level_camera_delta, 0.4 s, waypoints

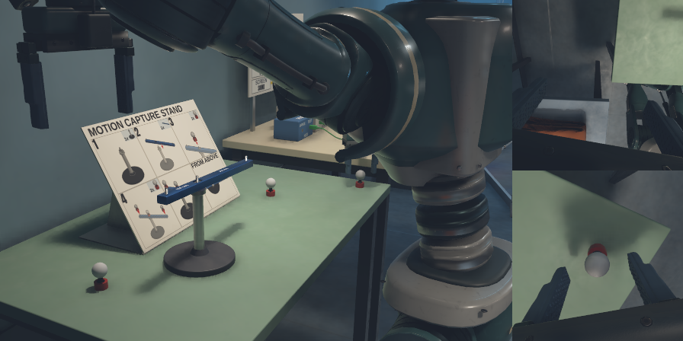R 311 452 1487, 0 100 0, 99 0 14, 67. L -209 118 637, 0 100 0, 62 0 79, 110. Base. Camera 507, 0 29 96, 100 0 0

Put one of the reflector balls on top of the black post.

R500530500500500500483 L500500500 B500500500
